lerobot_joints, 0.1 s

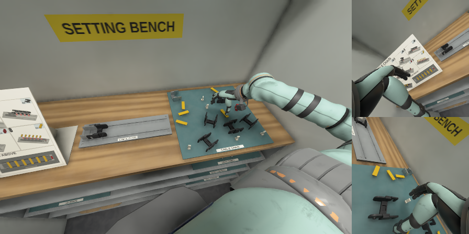R joints -25 77 23 124 87 -62 33, 360 -429 103, 1 2 -100, 99 14 1, 70, tips 12 -2 104, 18 81 105, 3 81 106. L joints -19 90 50 142 114 -97 78, 322 339 265, -1 0 -100, -100 -1 1, 81, tips 13 10 103, 18 -89 104, 3 -90 105. Torso joints 279. Base. Head -29 47. Camera 105 -39 541, 53 -33 -78, -48 -87 4
{"right_j1.pos": -25.2, "right_j2.pos": 77.0, "right_j3.pos": 22.7, "right_j4.pos": 123.9, "right_j5.pos": 86.6, "right_j6.pos": -61.9, "right_j7.pos": 33.1, "right_grip.pos": 87, "right_thumb_x.pos": 12.3, "right_thumb_y.pos": -2.3, "right_thumb_z.pos": 104.5, "right_index_x.pos": 17.5, "right_index_y.pos": 80.6, "right_index_z.pos": 105.2, "right_middle_x.pos": 3.5, "right_middle_y.pos": 80.9, "right_middle_z.pos": 105.6, "left_j1.pos": -19.0, "left_j2.pos": 90.2, "left_j3.pos": 49.7, "left_j4.pos": 141.7, "left_j5.pos": 113.8, "left_j6.pos": -96.7, "left_j7.pos": 78.1, "left_grip.pos": 100, "left_thumb_x.pos": 12.7, "left_thumb_y.pos": 10.3, "left_thumb_z.pos": 103.3, "left_index_x.pos": 17.8, "left_index_y.pos": -89.0, "left_index_z.pos": 104.3, "left_middle_x.pos": 3.5, "left_middle_y.pos": -89.5, "left_middle_z.pos": 105.2, "t1.pos": 279.0, "forward.pos": 0.0, "left.pos": 0.0, "turn_left.pos": 0.0, "pan.pos": -29.0, "tilt.pos": 47.1}

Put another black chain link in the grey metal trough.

{"right_j1.pos": -36.1, "right_j2.pos": 70.5, "right_j3.pos": 35.1, "right_j4.pos": 119.5, "right_j5.pos": 96.1, "right_j6.pos": -63.4, "right_j7.pos": 16.5, "right_grip.pos": 88, "right_thumb_x.pos": 12.3, "right_thumb_y.pos": -2.3, "right_thumb_z.pos": 104.5, "right_index_x.pos": 17.5, "right_index_y.pos": 81.6, "right_index_z.pos": 105.2, "right_middle_x.pos": 3.5, "right_middle_y.pos": 81.3, "right_middle_z.pos": 105.5, "left_j1.pos": -19.1, "left_j2.pos": 90.3, "left_j3.pos": 49.8, "left_j4.pos": 141.7, "left_j5.pos": 113.9, "left_j6.pos": -96.7, "left_j7.pos": 78.2, "left_grip.pos": 100, "left_thumb_x.pos": 12.7, "left_thumb_y.pos": 10.3, "left_thumb_z.pos": 103.3, "left_index_x.pos": 17.8, "left_index_y.pos": -89.0, "left_index_z.pos": 104.3, "left_middle_x.pos": 3.5, "left_middle_y.pos": -89.5, "left_middle_z.pos": 105.2, "t1.pos": 278.8, "forward.pos": -0.1, "left.pos": 0.0, "turn_left.pos": 0.0, "pan.pos": -28.9, "tilt.pos": 47.1}
